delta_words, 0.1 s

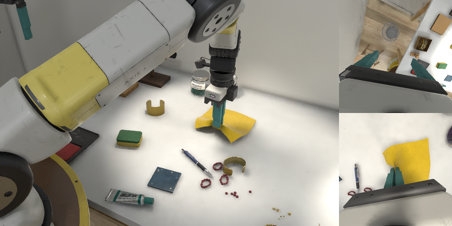R 145 602 787, 2 100 3, 54 -3 84, 4. L -487 379 953, 0 100 0, 95 0 -32, 110. Camera 1402, 0 58 81, 100 0 0

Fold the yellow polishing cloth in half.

R left 2 up 10 near 3 tipaway 0 close 4 L right 0
